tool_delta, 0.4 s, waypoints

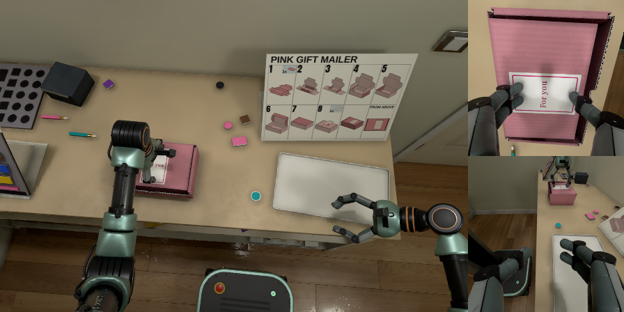R 277 853 142, -84 53 12, 10 -6 99, 44, tips 0 -31 145, 12 30 146, -12 30 147. L -237 919 310, 0 100 3, -10 3 -99, 71, tips 0 45 145, 12 -43 146, -12 -43 147. Base. Camera 1004, 0 94 34, 100 0 0

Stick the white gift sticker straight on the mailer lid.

R500500500500500500500t500501500i500500500 L500496505500500500501t500500500i500500500m500500500 B500500500
